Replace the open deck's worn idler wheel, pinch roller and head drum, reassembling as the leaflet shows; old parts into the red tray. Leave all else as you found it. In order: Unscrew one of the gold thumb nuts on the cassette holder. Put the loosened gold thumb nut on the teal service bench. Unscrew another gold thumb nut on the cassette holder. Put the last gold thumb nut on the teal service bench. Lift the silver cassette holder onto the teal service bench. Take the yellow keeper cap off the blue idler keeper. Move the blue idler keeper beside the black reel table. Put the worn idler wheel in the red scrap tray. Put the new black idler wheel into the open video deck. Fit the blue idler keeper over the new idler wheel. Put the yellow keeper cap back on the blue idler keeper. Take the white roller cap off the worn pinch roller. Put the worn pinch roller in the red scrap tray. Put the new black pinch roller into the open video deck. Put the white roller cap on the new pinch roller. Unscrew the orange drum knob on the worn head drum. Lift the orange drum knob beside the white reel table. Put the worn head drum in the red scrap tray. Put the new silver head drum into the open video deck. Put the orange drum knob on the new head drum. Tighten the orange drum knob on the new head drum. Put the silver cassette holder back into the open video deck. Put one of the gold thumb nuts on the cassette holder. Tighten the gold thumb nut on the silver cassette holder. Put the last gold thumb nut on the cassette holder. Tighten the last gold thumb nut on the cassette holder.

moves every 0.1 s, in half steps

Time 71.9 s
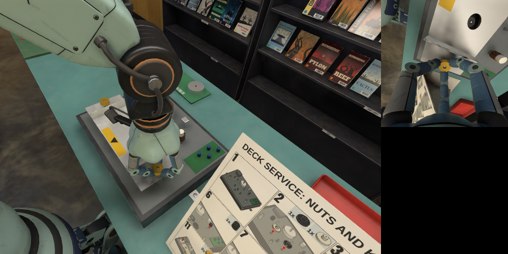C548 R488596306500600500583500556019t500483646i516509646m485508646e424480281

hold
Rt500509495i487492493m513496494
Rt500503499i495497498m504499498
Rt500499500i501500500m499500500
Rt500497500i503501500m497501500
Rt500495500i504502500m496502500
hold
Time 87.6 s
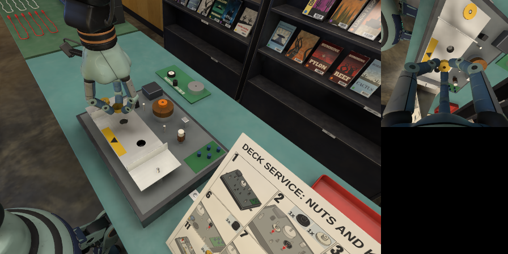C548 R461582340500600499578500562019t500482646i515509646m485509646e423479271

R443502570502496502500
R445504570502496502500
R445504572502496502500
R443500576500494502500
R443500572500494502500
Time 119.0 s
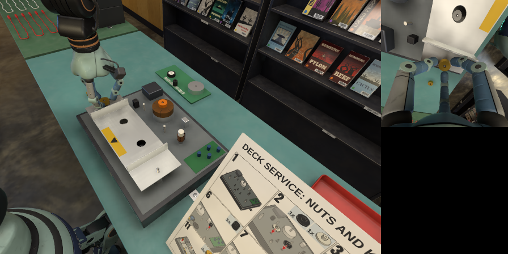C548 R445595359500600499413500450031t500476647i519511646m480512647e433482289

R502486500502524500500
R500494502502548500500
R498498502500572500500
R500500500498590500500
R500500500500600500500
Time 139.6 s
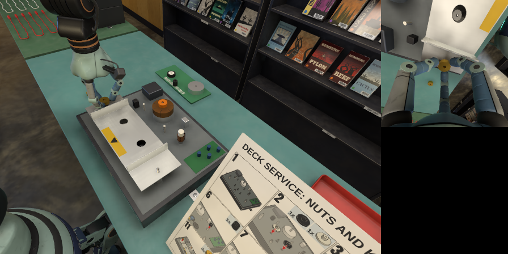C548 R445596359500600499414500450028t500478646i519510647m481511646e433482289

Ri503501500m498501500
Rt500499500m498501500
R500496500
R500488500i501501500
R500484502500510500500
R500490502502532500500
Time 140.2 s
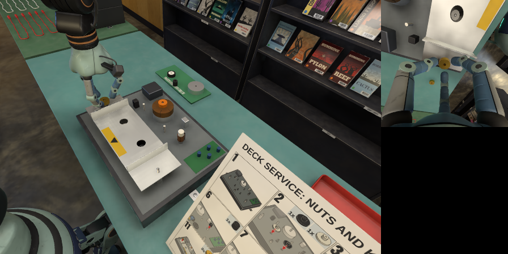C548 R445593359500600500411500455031t500477646i521512647m480512646e432482288

R502498500500558500500
R502500498500582500500
R500500500500596500500
R498500500500598500500t500499501
R500500500500598500500
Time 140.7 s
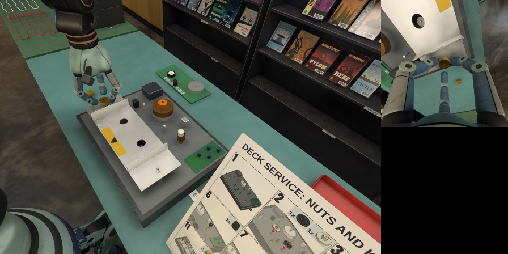C548 R445593359500600500406500534032t500476647i521512647m479512646e432482288

R500500500500602500500
R500500500500602500500
R500500500500600500500
R500500500500598500500
R500500500500600500500
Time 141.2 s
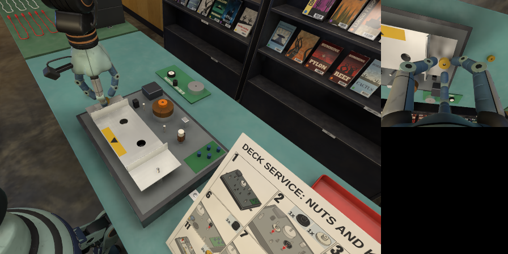C548 R445593358500600500473500596032t500476647i521512647m479512646e432482288

R500500500500600500500
R500500502500602500500
R500500502500592500500
R500500500500578500500
R500502500500556500500
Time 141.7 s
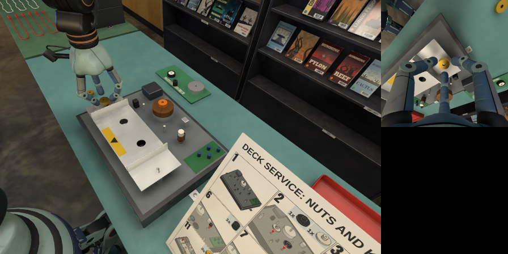C548 R445593359500600500553500585032t500476647i521512647m479512646e432482288

R502506500500528500500
R502510500
R500512500
R500510500
hold
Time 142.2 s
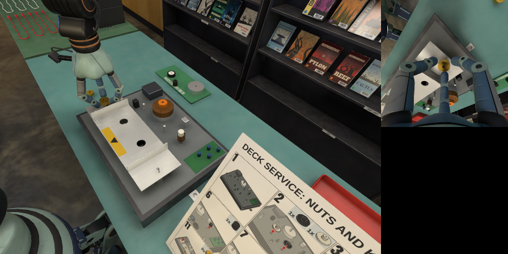C548 R445596359500600499559500581032t500476647i521512647m479512646e433482290

hold
Rt500505500i497498500m503498500
Rt500506500i495497500m504498500
Rt500506500m504498500
Rt500501499i495497500m504498500
R500500500i495497500m504498500
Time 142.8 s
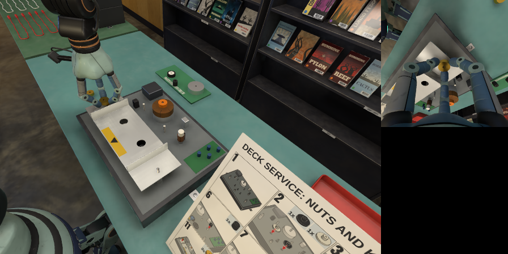C548 R445596359500600500559500581023t500479647i516509647m484510647e433482290

Ri499500499m504497500
Rt500506498i495497497m504497498
Rt500511496i489494493m510494494
Rt500512496i486492493m512493493
R500500500500480500500t500510496i488493494m511494494
R500498500500454500500
R500498498500428500500
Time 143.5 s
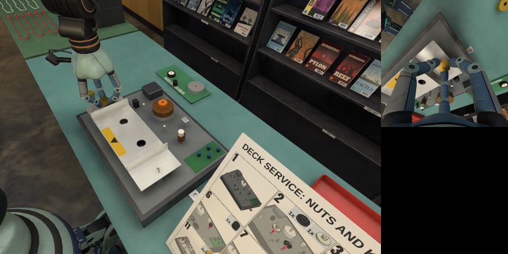C548 R445596359500600499545500589020t500481646i515508646m485509646e433482290

R500500498500410502500
R500498500500404502500t500511496i487492493m512493493
R502498500500400500500t500512495i485491492m514491492
R502498500500398500500t500513494i484490490m516490490
R500498500500400500500i483490491
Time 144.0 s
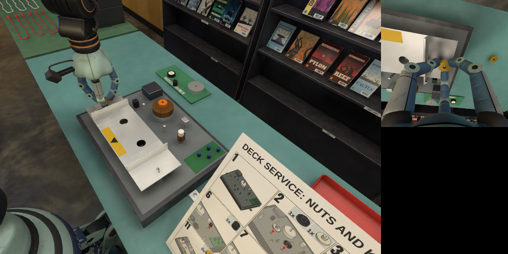C548 R445596358500600499458500591019t500482646i515509646m485509646e433482289

R502500500500400500500
R502498500502400500500i483491491
R500498502500398500500
R500500502500398500500
R500500502500400500500
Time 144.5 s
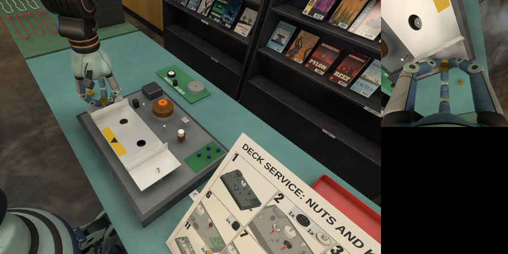C548 R445596358500600499402500518019t500482646i515509646m485509646e433482290

R500500500500402500500
R500500502500414500500
R500500502502430500500
R500498502502458500500
R500496502500484500500
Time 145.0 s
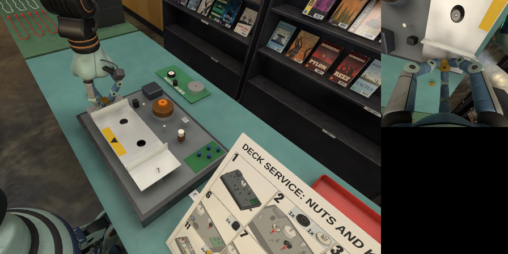C548 R445596358500600500413500451019t500482646i515509646m485509646e433482289

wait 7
R500500500500500500500
hold
hold
hold
Rt500508497i488494494m512493494
Rt500502499i496498498m504498498
Rt500499500i501501500m499501500
Rt500497500i503502500m497502500
Rt500496500i504502500m496502500
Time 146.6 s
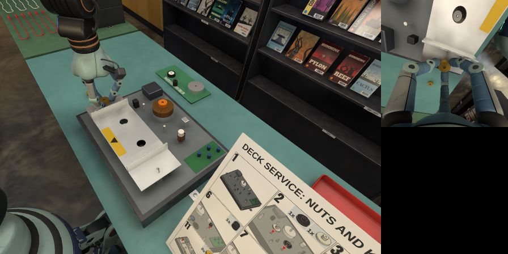C548 R445596358500600500414500449024t500480647i517510647m483510647e433482289

hold
Ri503501500
Rt500499500
R500498500t500499500m499500500
R500490500i501501500
R500484500500508500500
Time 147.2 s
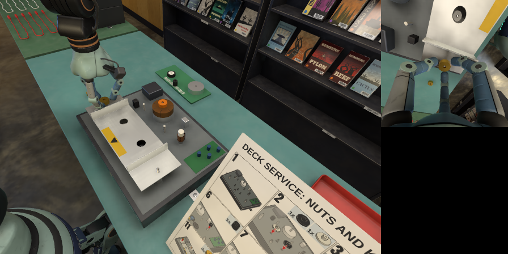C548 R445595358500600499414500449031t500477647i520512647m480512647e432482289

R500488502500530500500
R500496502500554500500
R500500500500576500500
R500500498500592500500
R500500498500600500500
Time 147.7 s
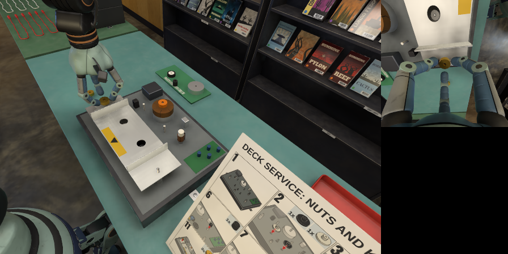C548 R445593359500600500400500502032t500476647i521512647m480512647e432482288

R500500500500602500500
R500500502500602500500
R500500500500600500500
R500500500500600500500
R500500500500600500500
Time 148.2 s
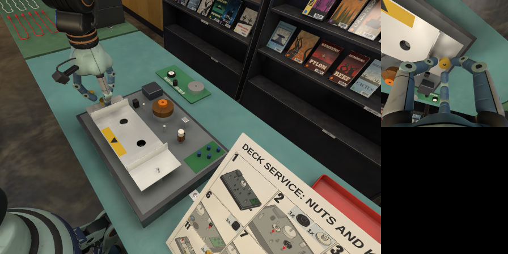C548 R445593359500600500445500583032t500476647i521512647m480512647e432482288

R500500500500598500500
R500500500500600500500
R500500500500600500500
R500500500500596500500
R500500500500582500500
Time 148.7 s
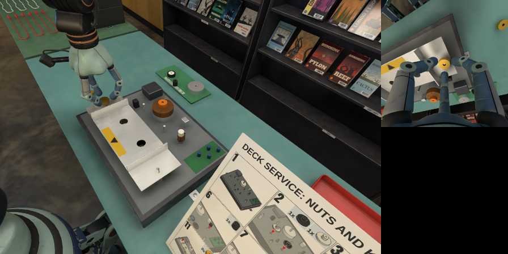C548 R445593359500600500534500594032t500476647i521512647m480512647e432482288

R500500500500562500500
R500506500500532500500
R500510500
R500512500
R500510500
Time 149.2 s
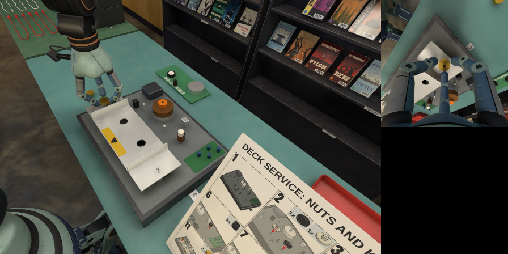C548 R445595358500600500559500581032t500476647i521512647m480512647e433482289

hold
hold
Rt500505500i496497500m504498500
hold
Rt500505500i496497500m504498500
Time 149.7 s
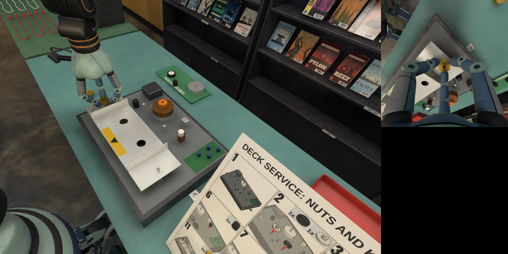C548 R445596358500600500559500581024t500480647i518510647m482510647e433482289

Rt500505500i495497500m504497500
R500500500500496500500t500500499m500499500
R500500500500474500500t500502499i498499499m502499499
R500500500500446500500t500507497i492495496m509495496
R500500500500422500500t500512495i487492492m515492492
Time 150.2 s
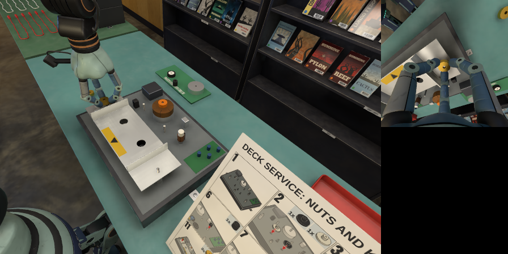C548 R445595358500600500534500594021t500482647i515510647m484509647e433482289

R500500500500408500500i489492493m513493493
R500500500500400500500t500512495i487491493m513492493
R500500500500402500500t500513494i486490492m514491492
R500500500500400500500t500514494
R500500500500398500500
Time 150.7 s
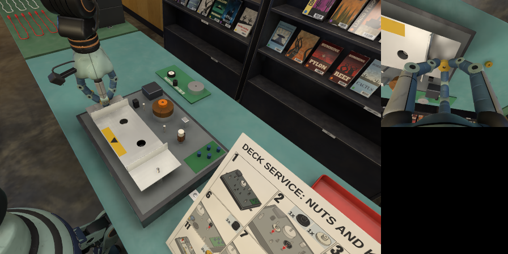C548 R445595359500600500445500584019t500482647i515509646m485509646e433482289

R500500500500398500500
R500500500500400500500
R500500500500400500500
R500500500500398500500i486489491
R500500500500400500500
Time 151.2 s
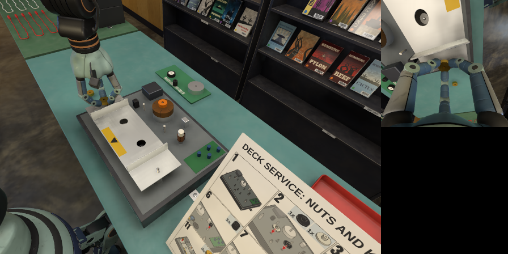C548 R445596359500600500400500504019t500482647i515509646m485509646e433482289

R500500500500404500500
R500500500500418500500
R500500502500438500500
R500498502500466500500
R500496500
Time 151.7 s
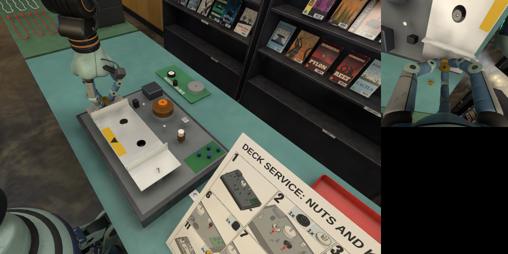C548 R445595359500600499414500450019t500482647i515509646m485510646e433482289

hold
Rt500511495i489490493m511491494
Rt500509495i491491494m509492495
hold
Rt500510495m509493495
Ri491492495
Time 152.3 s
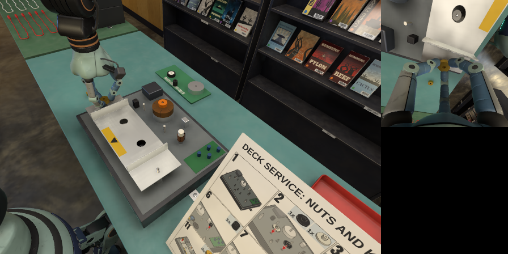C548 R445595359500600500413500450020t500482646i515508646m485509646e432482289

hold
hold
R500494500
R502490500
R502486500
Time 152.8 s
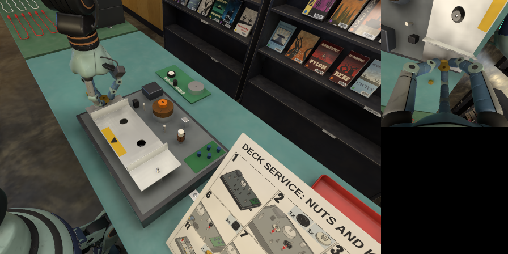C548 R445594358500600500413500450020t500482646i515508646m485509646e432482288

R500482502
R500482502t500511495i490491494m509492495
R498484502t500511496i491491495m508492496
R493478509500498500500
R487474515
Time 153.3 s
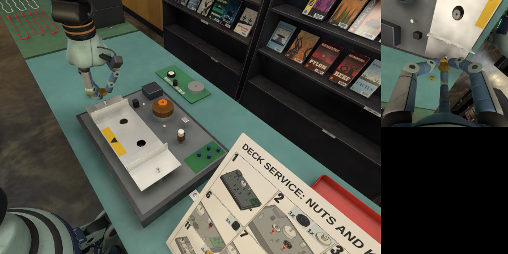C548 R444588360500600500414500449020t500481647i515508646m485508646e432481286

R476482530
R463496543
R454502557500498500500
R450504565
R446504568t500512494i491491494m509492494
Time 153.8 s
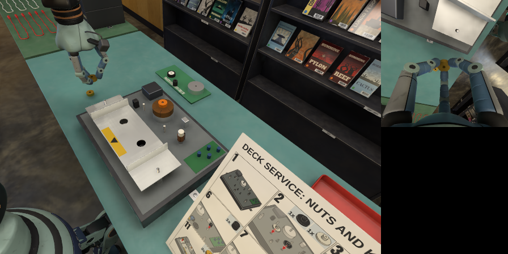C548 R433587374501600499414500449020t500481647i515508646m485508646e432483296

R444506568t500513494i489490493m511491493
R444504568502498500500t500514493i488489492m512491492
R446504568t500515493i487489492m513490493
R446506566500498502500t500513494i489490493m510492494
R446506564t500514493i488490492m511491493
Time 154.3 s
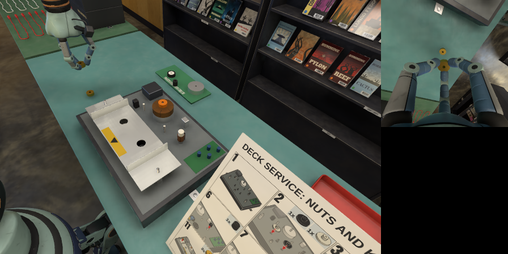C548 R418589392501600499415500447019t500481647i515508646m485508646e429489313

R446506564t500513494i489490493m510491494
R450506563502498500500t500511495i491492495m508493496
R450506565t500513494i490491493m509492494
R446506566t500515493i488489492m511490493
R446508566502498502500t500512495i492492495m507493496
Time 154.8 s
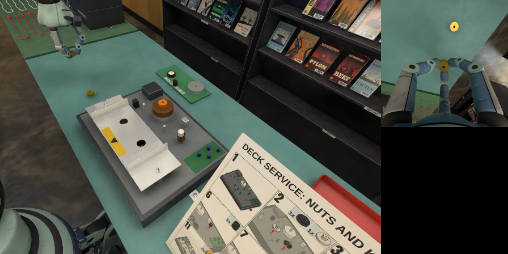C548 R404590410501600499416500446019t500481647i515508646m485508646e422498329

R446512564i491491494m508492495
R452528559i491492495m508493496
R457544553i492492495m507493496
R470562538502498500500t500513494i491491495m509492495
R480572523t500515493i489490493m510491494
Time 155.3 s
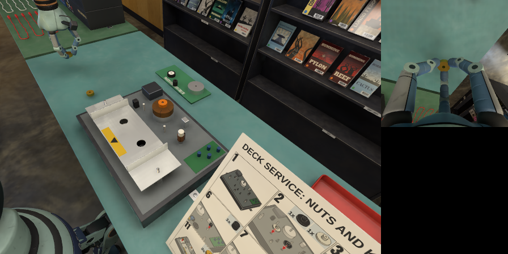C548 R393602424501600500416500445020t500481647i515508646m485508646e414512343

R491570511t500516492i488489492m512490492
R496564504500498500500
R500552502t500515493m512490493
R502538500t500513494i490491494m509492495
R502524500t500511495i492492496m506493497
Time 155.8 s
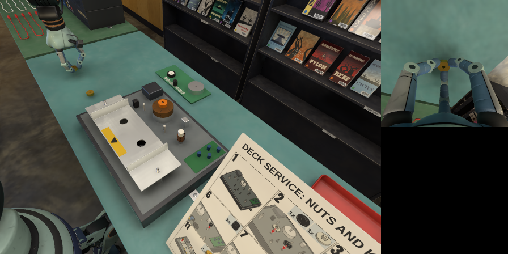C548 R392616425501600499417500444019t500481647i515508646m485508646e413518348

R500514500
Rt500512494
Ri492492495m507493496
hold
hold
R500502500
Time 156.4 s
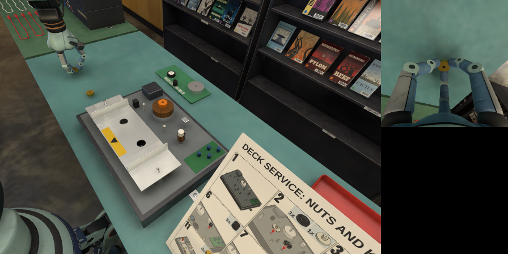C548 R392617425501600500417500444020t500482646i515508646m484508646e413519349

R500504500
R500506500
R500506500
R500506500
R500506500
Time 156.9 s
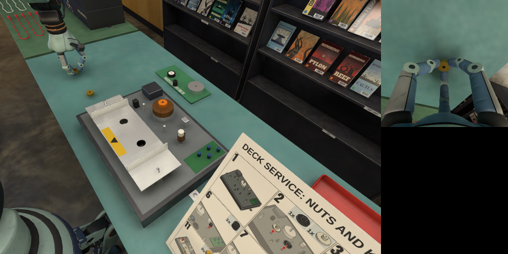C548 R392619425501600500417500444020t500482646i515508646m484508646e412520349

R500506500
R500504500
R500504500
R500504500
R500500500t500513494i491491494m508491495
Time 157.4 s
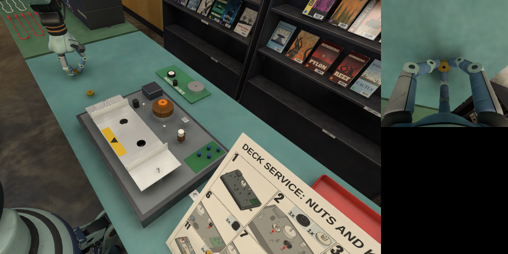C548 R392619425501600500417500444020t500482646i515508646m485508646e412520349

Ri490490493m509491494
hold
Ri490490494
hold
hold
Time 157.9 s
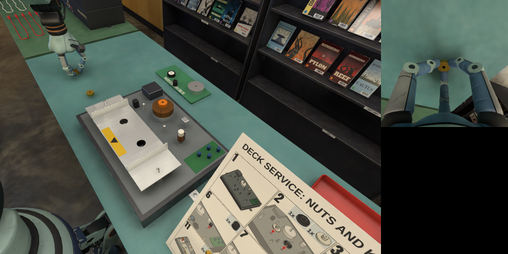C548 R392619425501600500417500444019t500482646i515508646m485508646e412520349

Rt500511496i492492495m508492496
Rt500505498i496496498m503497498
Rt500499500i501500500m499500500
Rt500498500i502501500m498501500
Rt500496500i504502500m496502500
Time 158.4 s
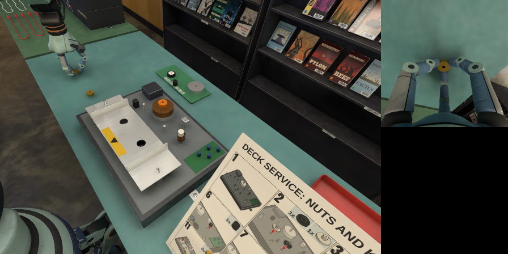C548 R392619425501600500417500444023t500479647i516509646m483509646e412520349

Rt500495499i505503500m495503500
Ri505503500
Rt500498500
Ri501502500
R498496500
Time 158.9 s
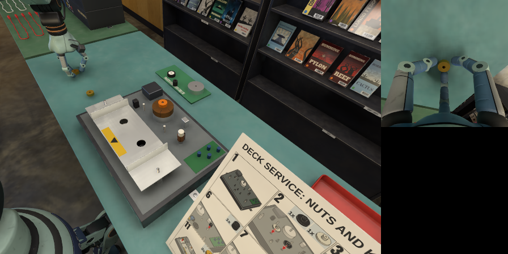C548 R392619425501600500417500444034t500475646i522512646m479512646e412520349

R498488500500498500500
R500478500
R502468500
R500460500
R500452500500498500500
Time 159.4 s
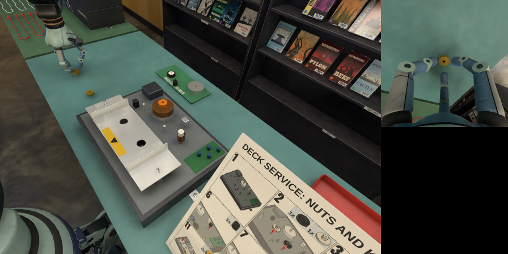C548 R392613425501600500417500444034t500475647i521513646m478512646e413517347

R500454502
R500464502
R500476500
R500486500500498500500
R500494500
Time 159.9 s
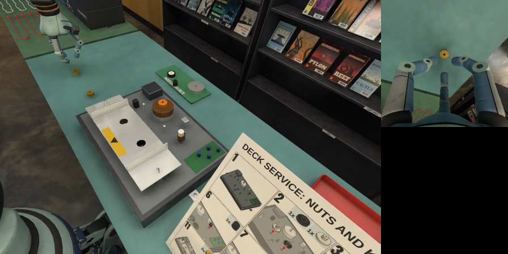C548 R392604425501600500418500442034t500475647i521513646m478512646e413515345

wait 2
Rt500498501i502501501m498502501
Rt500480504i518510504m482511504
Rt500450501i545525501m455526501
Rt500431487i562535488m438536488
Rt500438477i557533478m443533478
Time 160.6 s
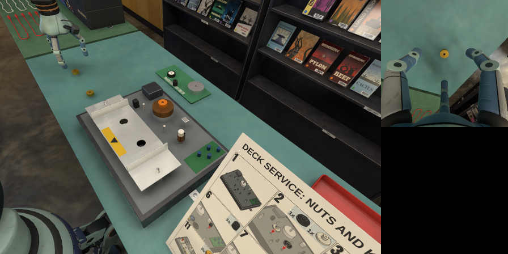C548 R392604425501600500419500442124t500429648i560534649m440535650e413515345

Rt500462479
Rt500484489
hold
Rt500495494
hold
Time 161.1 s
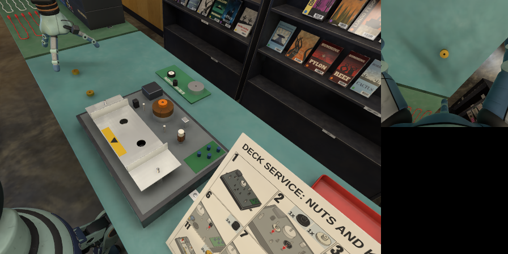C548 R392604425501600500419500442142t500391628i595555629m405555629e413515345

hold
R502494496t500501501i498499502m502499502
R505488492t500505503i494496505m506497505
R511480485t500502502i498499502m502499502
R517472479t500505503i495497504m505497504
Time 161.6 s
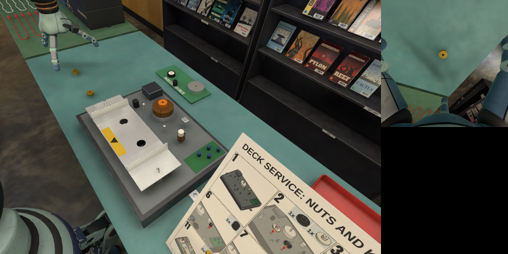C548 R393601423501600500419501442142t500395629i591553632m408553632e414512343

R520460473t500501500i500500499m498501498
R526450468500498500500t500504503i496498503m503498502
R533444460t500502503i498499500m502499500
R537444453t500503503i496498502m503498501
R542450445t500503503m503498501
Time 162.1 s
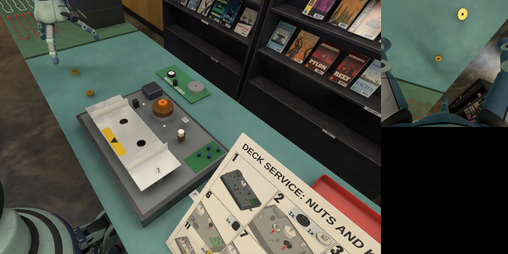C548 R401588414500600501419501441142t500398633i587550634m412551634e419501332

R548462437498498500500i497498502m503498502
R552474432t500503503i498499502m503498503
R552484432t500502501i495497503m505497503
R551492430t500503503i498499502m503498503
R553498428498498500500t500503502i496498503m504498503
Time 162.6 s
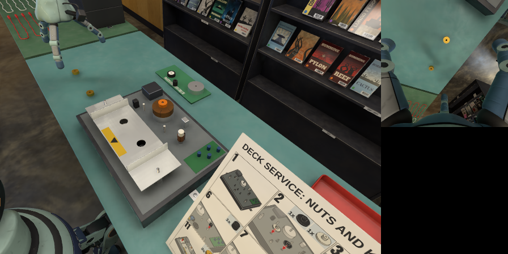C548 R414582395500600501419500441142t500402636i583548637m417548637e427490314

R551500428t500503503i499499502m502499502
R551498428t500503501i497498502m503498502
R551498428500498498500t500507504i492495505m509495505
R551500426t500502501i498499501m501499501
R553500428t500504502i495497503m505497503
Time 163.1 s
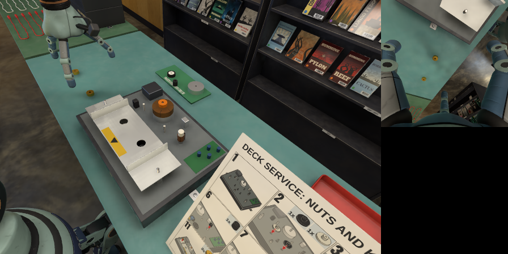C548 R428582376500600501420501439142t500409640i577544642m423544642e431483296

R555500430498498500500t500498499i502501499m498502499
R553500430t500504502i495497503m505497503
R553498428t500500501i501501500m499501500
R551498430t500503502i496498502m504498502
R551498430498498498500t500498500i503502499m497502499
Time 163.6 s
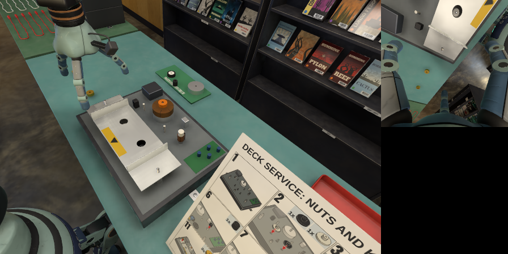C548 R443582356499600501421500439142t500410642i576544643m424544643e430480279

R549498431t500499500m498501499
R549498431
R553498428
R554502432
R548510441498498498500
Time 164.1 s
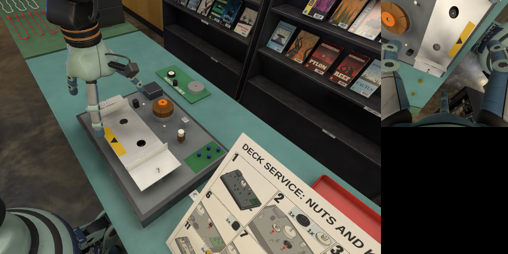C548 R457581337500600501422500438142t500409642i578545642m422545642e422480267

R537520453
R524528470
R513532485
R506524494
R502512500
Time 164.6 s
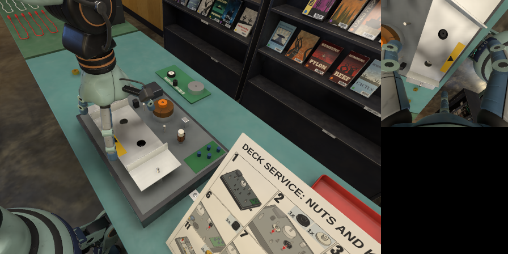C548 R462588329500600500422500437142t500409642i578545642m422545642e420479269

hold
R500502500
hold
hold
R500506500
R502512500
